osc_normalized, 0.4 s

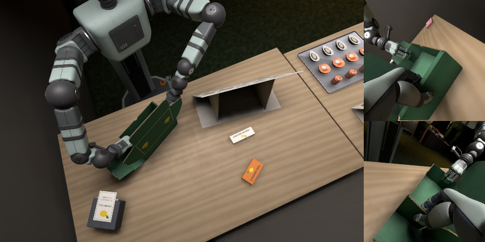R 437 -299 840, -19 -4 -98, -15 99 -1, 1, tips 13 30 105, 17 44 105, 1 44 105, -11 43 103. L 428 -59 835, 4 -3 -100, -8 100 -4, 4, tips 13 -33 104, 18 -50 105, 3 -48 104, -10 -47 102. Base. Camera 817 -199 1732, -32 18 -93, 63 78 -6

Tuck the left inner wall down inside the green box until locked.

[-0.055, 0.147, 0.273, 0.064, -0.057, 0.000, 0.60, -0.001, -0.054, 0.001, 0.002, 0.064, 0.002, -0.004, 0.067, 0.002, -0.002, 0.059, 0.001, -0.002, -0.001, 0.001, 0.000, 0.000, 0.000, 1.00, 0.000, 0.000, 0.000, 0.000, 0.000, 0.000, 0.000, 0.000, 0.000, 0.000, 0.000, 0.000, 0.000, 0.000, 0.000]
